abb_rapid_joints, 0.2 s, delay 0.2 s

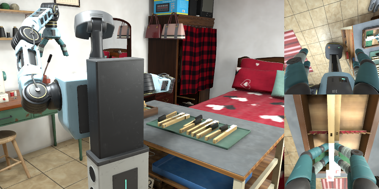R joints 66 66 -60 93 -101 99 13, 489 -384 79, 1 -2 -100, -98 -20 0, 7, tips 19 -12 130, 19 12 131, -19 11 130, -19 -12 130. L joints 139 2 -111 41 -44 115 -49, 475 60 429, 0 0 -100, 0 -100 0, 112, tips 19 66 131, 19 -66 131, -19 -66 131, -19 66 131. Torso joints 612. Base. Camera -874 406 520, 81 -54 -23, -56 -83 0
T_ROB_R: MoveAbsJ [66.3,66.0,-60.1,93.5,-100.6,98.5,12.6], vmax, fine, tool0;
T_ROB_R: g_MoveTo 7.3;
T_ROB_R: Set_thumb [18.6,-12.0,130.3];
T_ROB_R: Set_index [18.6,11.5,130.8];
T_ROB_R: Set_middle [-18.6,11.4,130.5];
T_ROB_R: Set_ring [-18.6,-12.0,130.3];
T_ROB_L: MoveAbsJ [139.0,2.1,-110.7,41.3,-43.8,115.5,-49.2], vmax, fine, tool0;
T_ROB_L: g_MoveTo 111.7;
T_ROB_L: Set_thumb [18.6,66.1,131.0];
T_ROB_L: Set_index [18.6,-66.1,131.0];
T_ROB_L: Set_middle [-18.6,-66.1,131.0];
T_ROB_L: Set_ring [-18.6,66.1,131.0];
Set_torso [612.4];
Set_base [0.0,0.0,0.0];

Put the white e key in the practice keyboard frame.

T_ROB_R: MoveAbsJ [66.1,65.7,-60.5,93.7,-101.5,98.4,13.0], vmax, fine, tool0;
T_ROB_R: g_MoveTo 0.0;
T_ROB_R: Set_thumb [18.6,-0.8,125.9];
T_ROB_R: Set_index [18.6,-7.1,121.9];
T_ROB_R: Set_middle [-18.6,-5.1,122.7];
T_ROB_R: Set_ring [-18.6,5.3,121.8];
T_ROB_L: MoveAbsJ [139.0,2.0,-110.7,41.2,-43.8,115.5,-49.3], vmax, fine, tool0;
Set_base [0.0,-0.1,0.0];
